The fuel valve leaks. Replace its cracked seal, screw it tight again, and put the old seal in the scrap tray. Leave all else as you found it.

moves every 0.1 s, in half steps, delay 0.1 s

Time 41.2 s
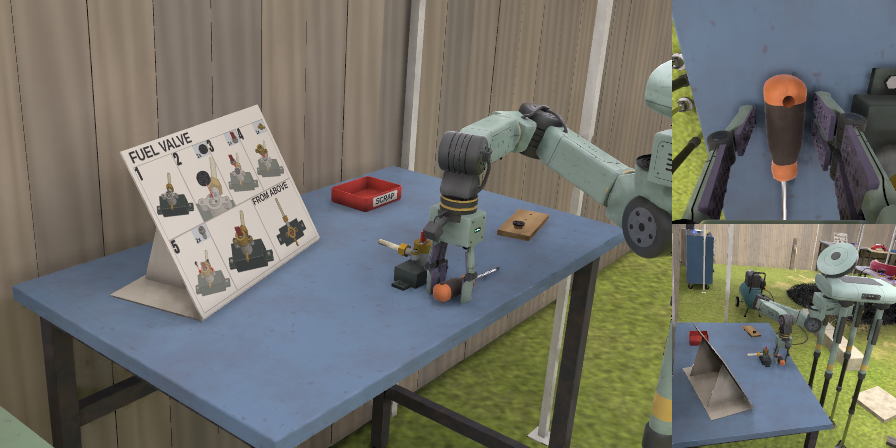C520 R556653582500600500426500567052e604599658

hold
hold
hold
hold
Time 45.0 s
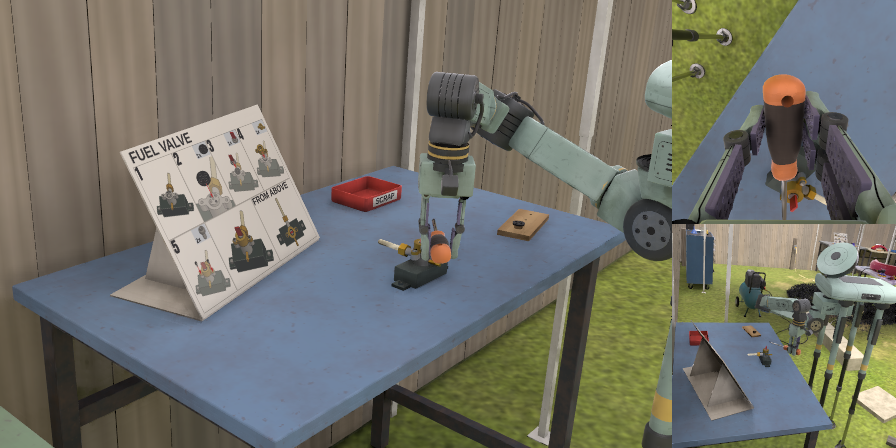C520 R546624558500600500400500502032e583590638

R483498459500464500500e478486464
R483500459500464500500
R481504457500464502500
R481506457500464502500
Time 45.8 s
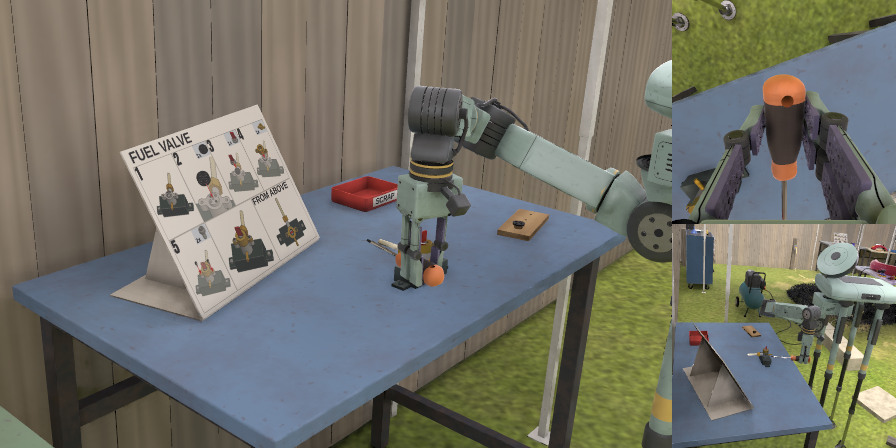C520 R538626540500600500415500448032e571590621

R483514461498464500500
R484516463500466502500e487498468
R484516465500468502500e494484471
R485516466500468500500e492494473
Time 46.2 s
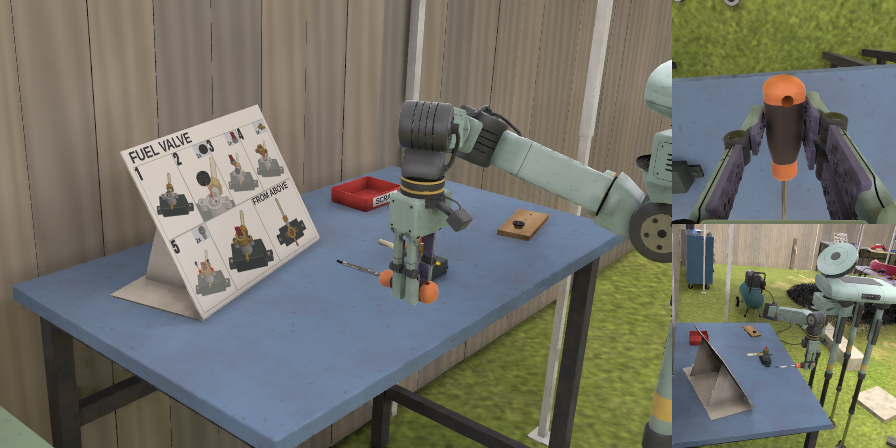C520 R534630531500600500431500427032e566592613

R485518468500468500500
R486520472498468502500
R488520474498468502500
R491520475500470500500
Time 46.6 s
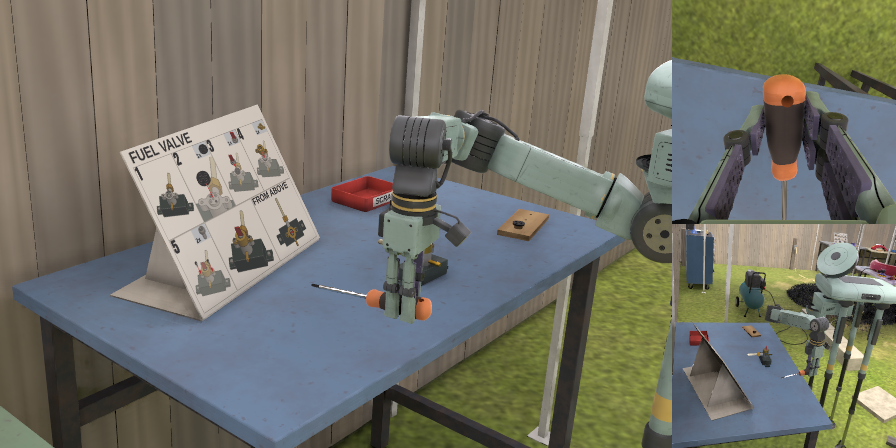C520 R531634525500600500452500412032e564592607

R489522478500472500500
R490522480500472502500
R492520483500474502500
R495520485500474500500
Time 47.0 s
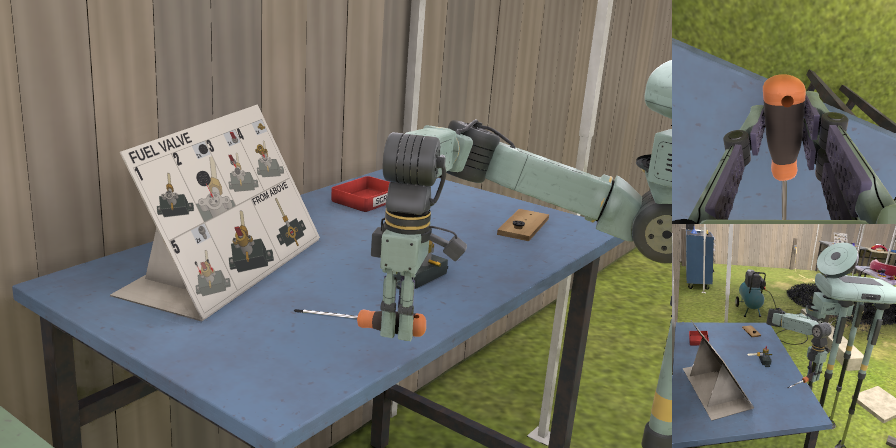C520 R528639520500600500472500404032e561596602

R496520489500476500500
R496520491500478500500
R496520493500478500500
R497518495500478502500
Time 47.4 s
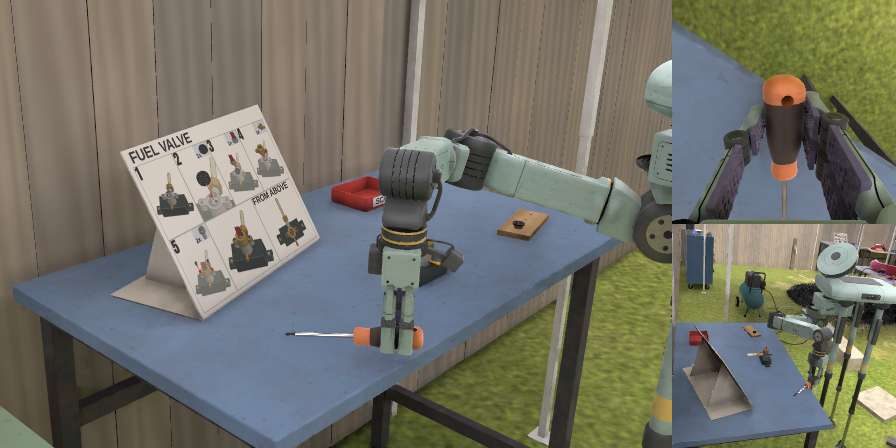C520 R527643517500600500490500401032e560599600

R497516495498482502500
R499516496498488500500
R500516498500494500500
R500512498
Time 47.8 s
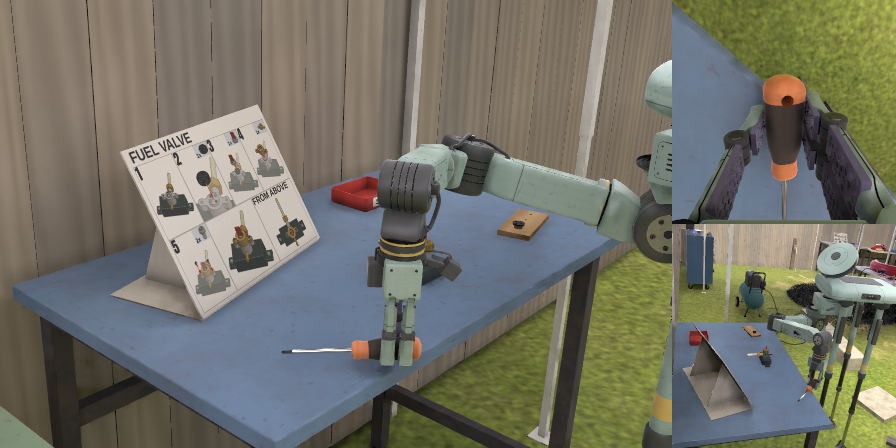C520 R527647516500600500502500400032e559601600

R500510500
R500510500
R498510500
R500510500
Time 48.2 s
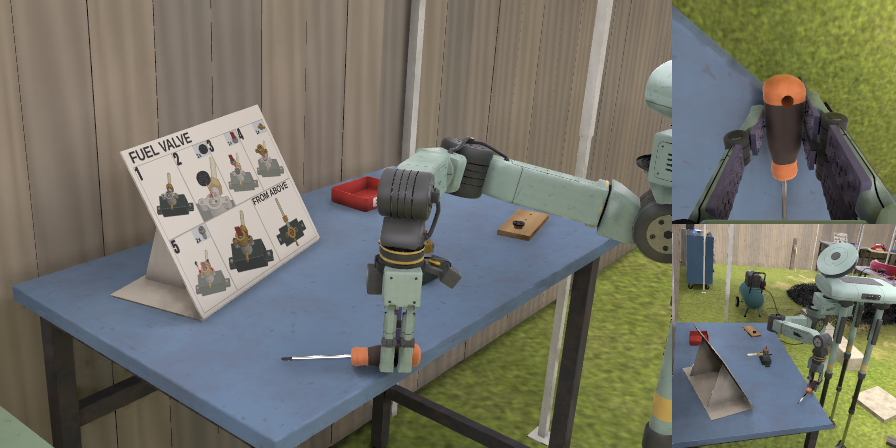C520 R527650516500600500502500400032e559603600

R500508500
R500508500
R500508500500500500514
R500504500500500500506
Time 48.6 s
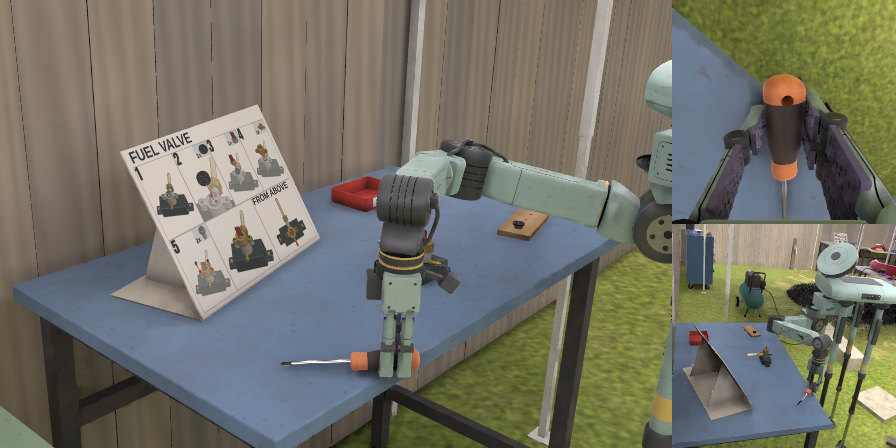C520 R527652516500600500502500400032e559604600

hold
hold
R500500500500500500512
hold
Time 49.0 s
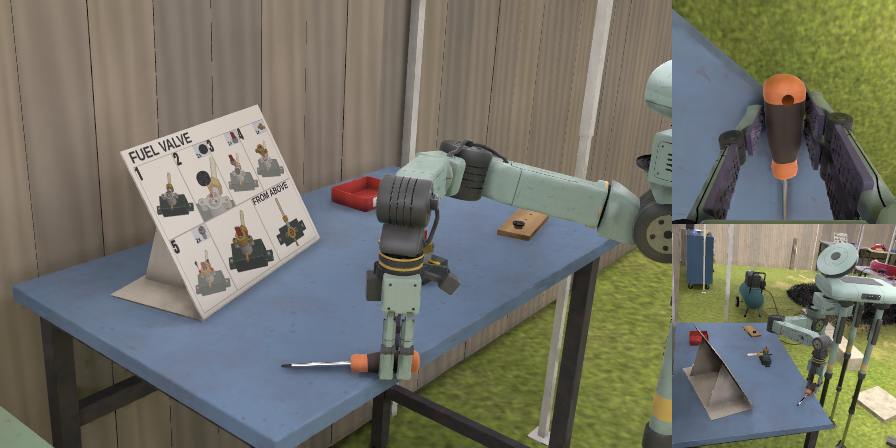C520 R527652516500600500502500400038e559604600

hold
hold
hold
hold
R502500500499500506500
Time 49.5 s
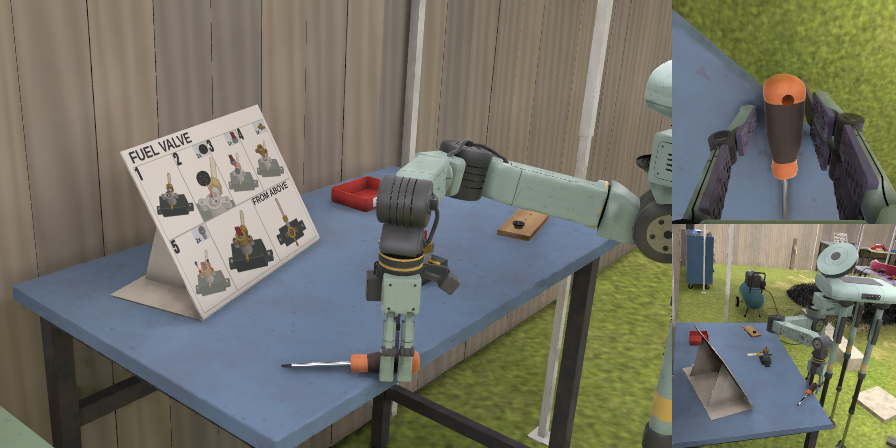C520 R527652516500600500502500400050e559604600

R502500500499500513500
R500498500499500515500
R500498500499500516500
R500498500500500520500
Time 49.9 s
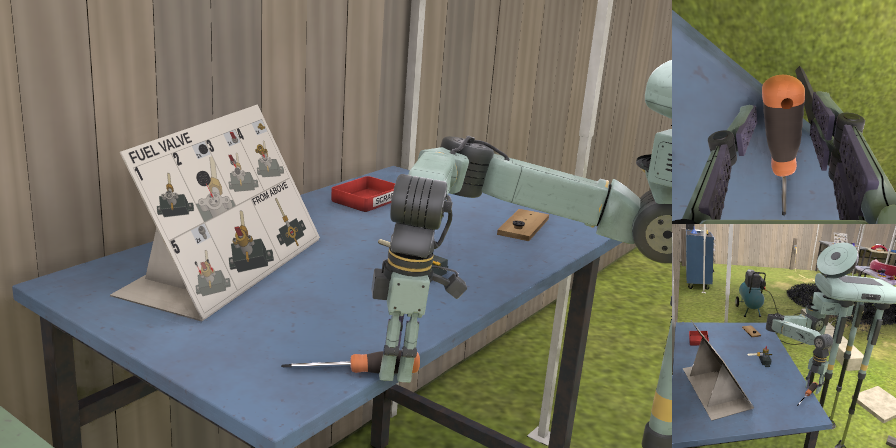C520 R527652516491600499502499400050e559603602

R502498500499500525500
R502498500499500525500
R500498500500500527500
R500498500500500529500
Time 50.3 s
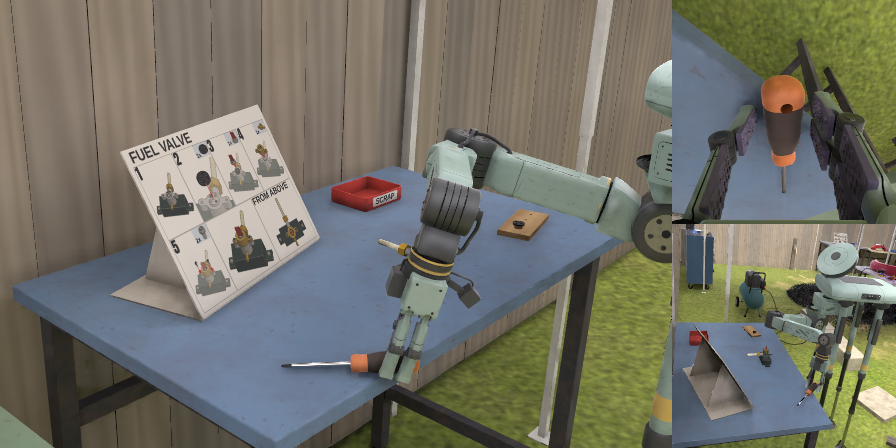C520 R527652516473596499502500400050e561600605

R502498500498498531500
R502500500498500531500
R500500500498500531500
R502500500499500533500
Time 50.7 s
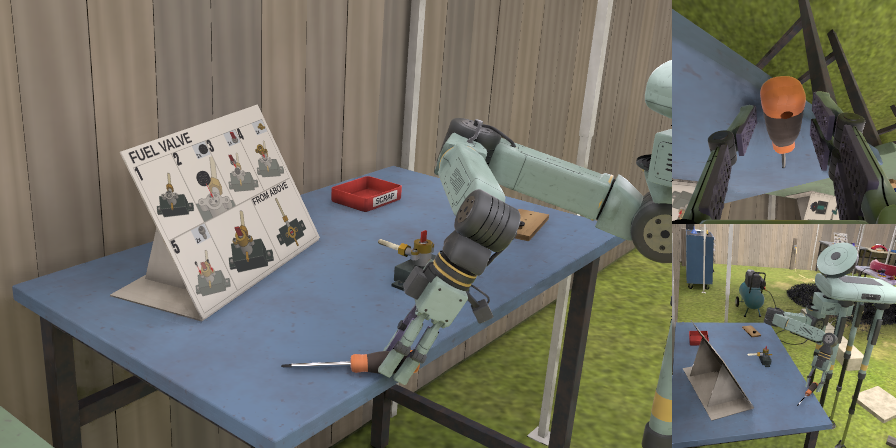C520 R527651516451587499502500400050e562596607

R502500500499500535500e502492498
R502500500499500535500
R504502499499500533500
R504502499499500533500
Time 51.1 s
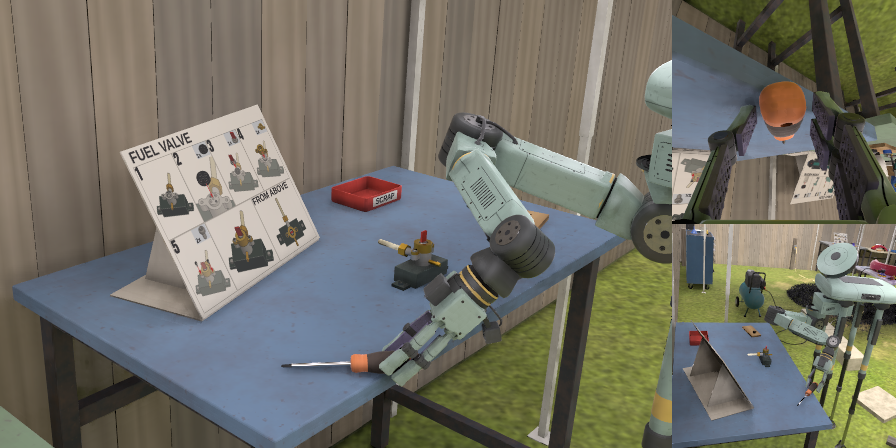C520 R528651516430572498502500400050e563594606

R502502500499500535500
R500502500499500533500
R502502500498500531500
R502504500499500533500
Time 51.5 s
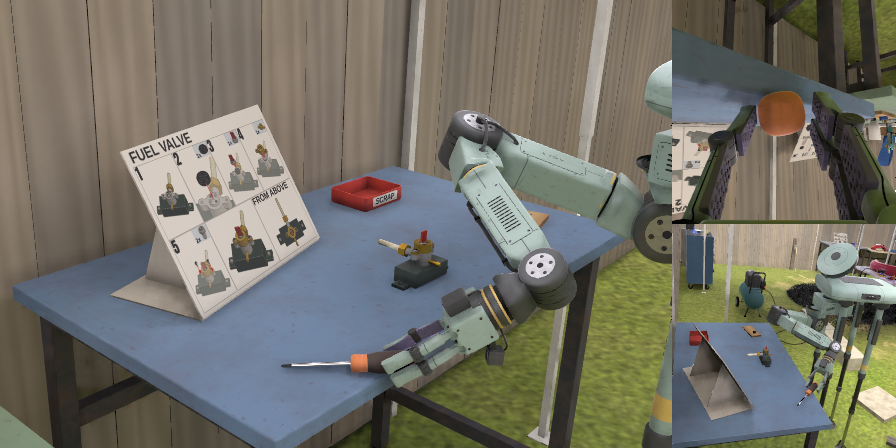C520 R528652516415552498503500400050e562592602

R500504500500500531500
R500504500500500529500
R500504500500500529500
R500504500500500527500e494502460
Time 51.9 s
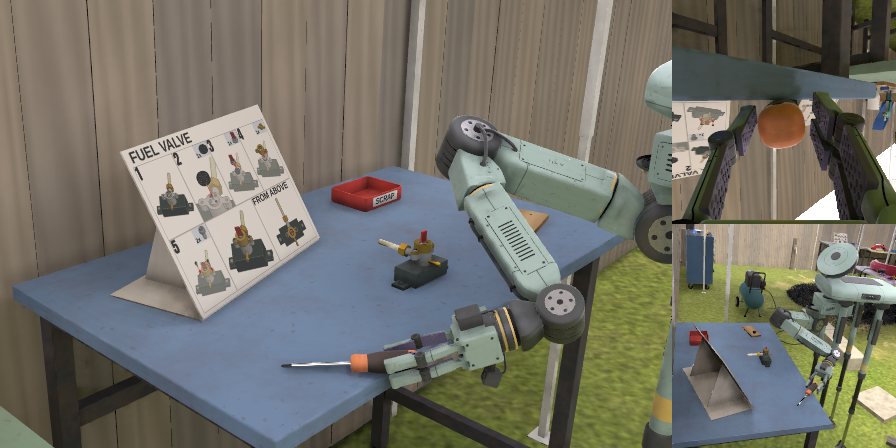C520 R528653516405531497503500400050e560593595

R500504500499500523500e499488455
R500502500498500521500
R500502500500500520500
R500504500499502516500e498502464
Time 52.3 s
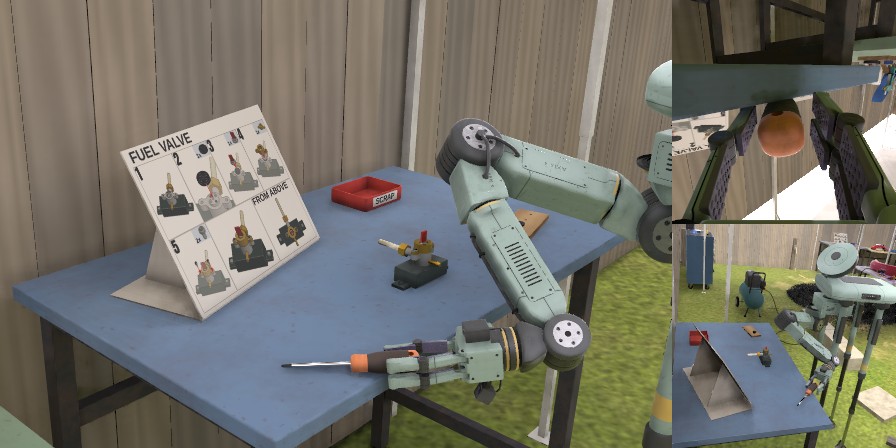C520 R528653516401513497503500400050e560593586

R498504500499502513500e502490463
R500500500500500508500
R500500500
hold
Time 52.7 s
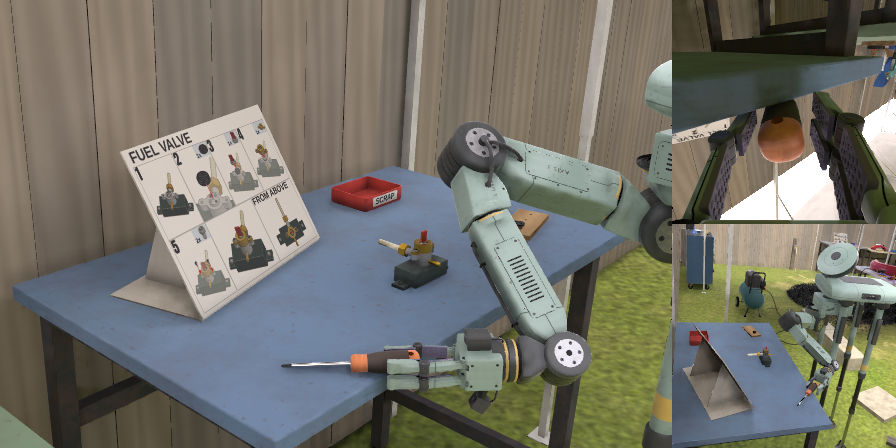C520 R528654516400504497503500400050e559592580

hold
R500500500500500500490
hold
R500500502
hold
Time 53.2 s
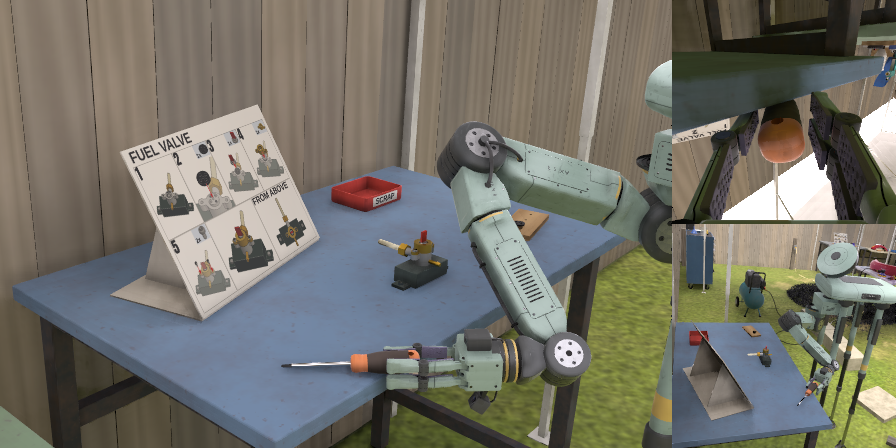C520 R528654516400505497503500400044e559593580

hold
R498500500500500500478
hold
hold
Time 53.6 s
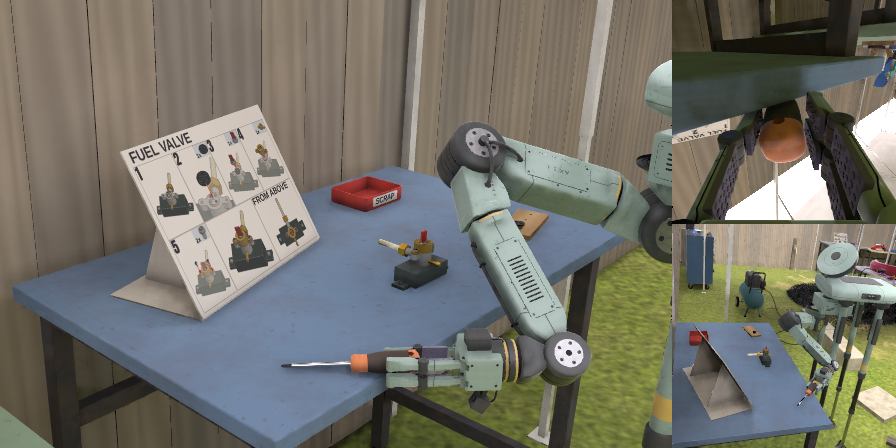C520 R528654516400505497503500400037e559592580

hold
hold
hold
hold
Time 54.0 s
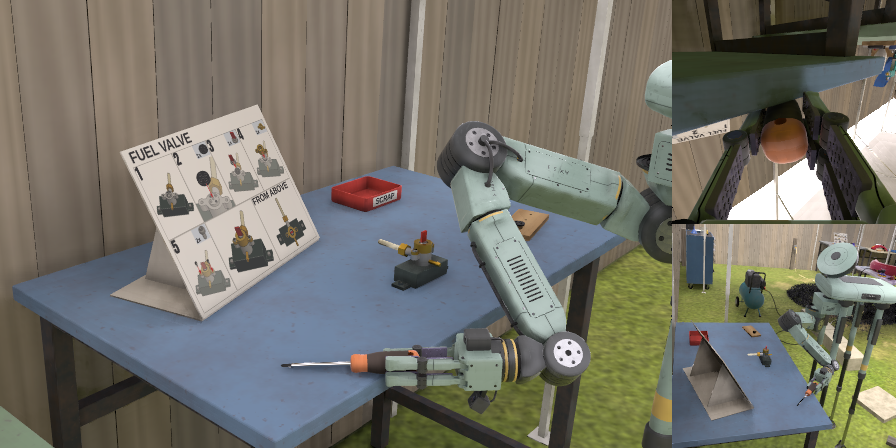C520 R528654516400505497503500400033e559592580

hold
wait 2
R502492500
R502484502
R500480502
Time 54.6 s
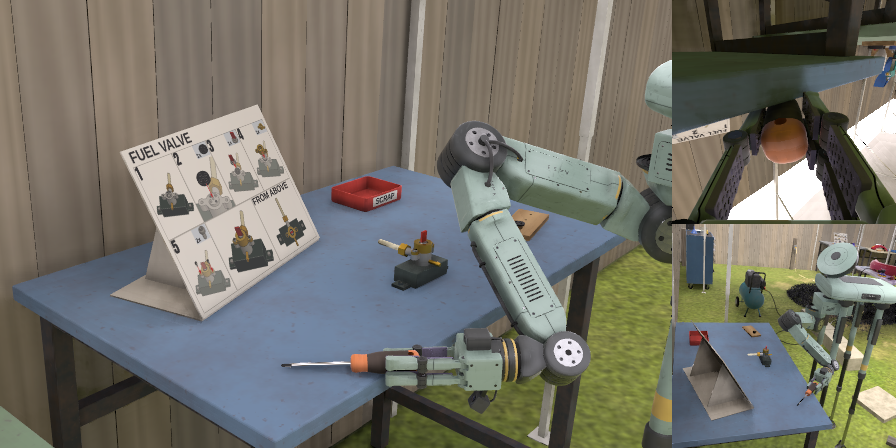C520 R528653516400505497503500400033e560592580

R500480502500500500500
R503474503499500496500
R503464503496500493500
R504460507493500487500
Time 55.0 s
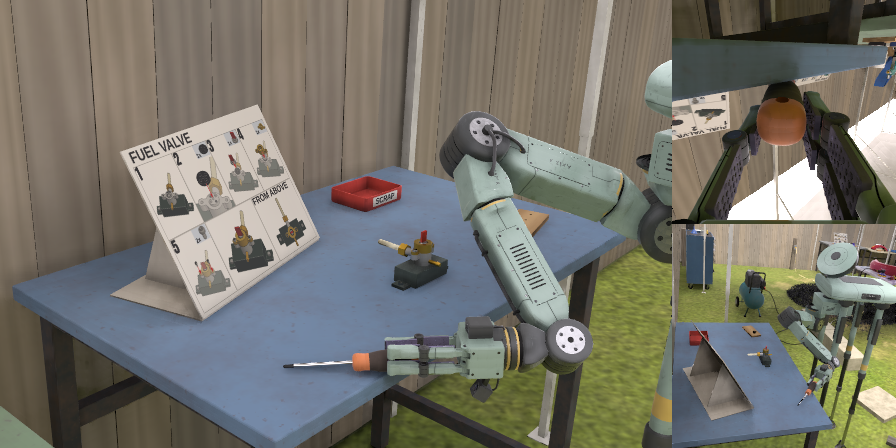C520 R528648517400506497503499400034e561588583

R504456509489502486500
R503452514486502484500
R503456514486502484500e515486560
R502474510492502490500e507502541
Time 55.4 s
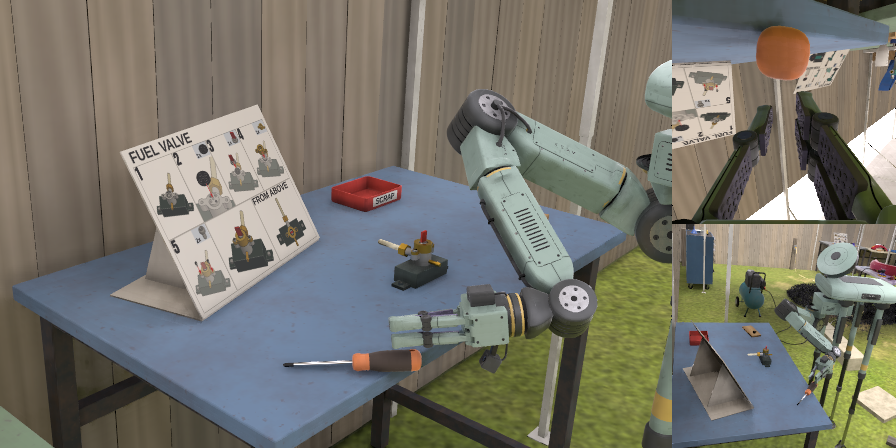C520 R529639519401516497501491400018e565580592

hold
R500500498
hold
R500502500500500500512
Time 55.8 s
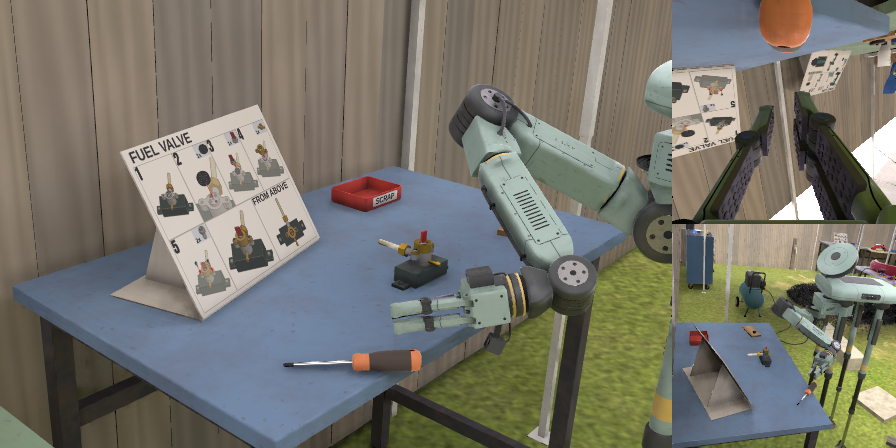C520 R529635520402521497500488401018e566580598

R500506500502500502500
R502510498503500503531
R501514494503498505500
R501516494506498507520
